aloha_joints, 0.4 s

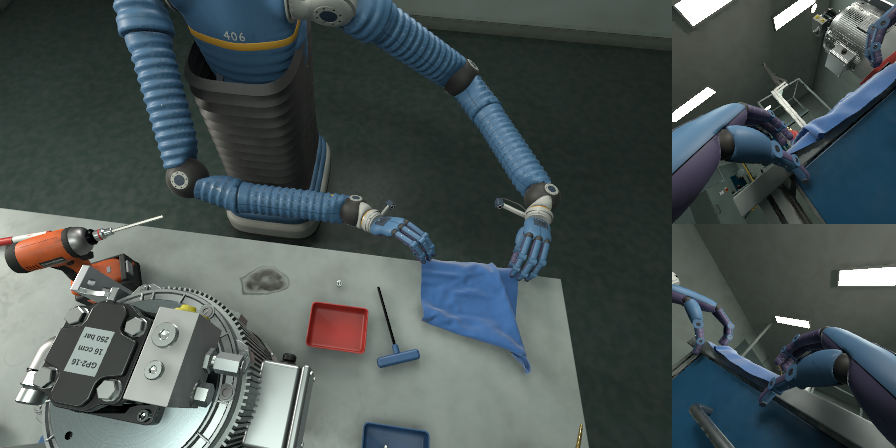R joints 59 -11 -92 79 -75 -45 116, 572 564 -9, 59 76 -27, 17 21 96, 47, tips 15 10 144, 23 72 142, 6 72 142, -10 73 137. L joints 165 130 -145 90 152 -41 -95, 585 786 -5, 81 -27 -51, -49 16 -86, 51, tips 15 -9 144, 23 -74 142, 6 -75 142, -11 -75 137. Torso joints 204. Camera 955 380 837, -46 -5 -88, -13 99 1
[2.872, 2.274, -2.524, 1.562, 2.650, -0.713, -1.654, 0.44, 0.015, -0.009, 0.144, 0.023, -0.074, 0.142, 0.006, -0.075, 0.142, -0.011, -0.075, 0.137, 1.022, -0.197, -1.600, 1.371, -1.308, -0.778, 2.025, 0.40, 0.015, 0.010, 0.144, 0.023, 0.072, 0.142, 0.006, 0.072, 0.142, -0.010, 0.073, 0.137, 0.204]

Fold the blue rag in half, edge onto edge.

[2.793, 2.162, -2.542, 1.590, 2.580, -0.624, -1.533, 0.44, 0.015, -0.009, 0.144, 0.023, -0.075, 0.142, 0.006, -0.074, 0.142, -0.011, -0.075, 0.137, 1.032, -0.219, -1.584, 1.358, -1.288, -0.766, 2.006, 0.40, 0.015, 0.010, 0.144, 0.023, 0.072, 0.142, 0.006, 0.072, 0.142, -0.011, 0.073, 0.137, 0.203]
